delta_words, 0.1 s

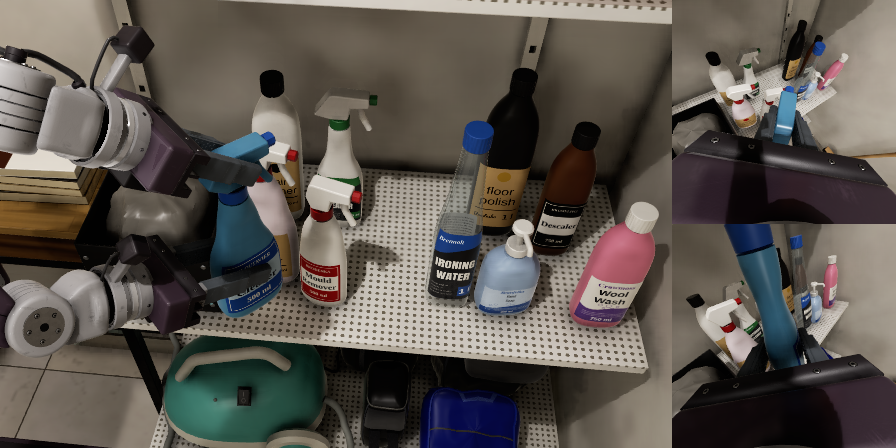R -113 656 525, 72 37 58, 63 0 -78, 50. L -106 500 530, 57 68 46, 63 0 -78, 25. Camera 913, 0 75 66, 100 0 0

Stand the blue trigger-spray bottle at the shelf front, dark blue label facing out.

R up 1 open 38 L left 1 tipaway 0 close 25
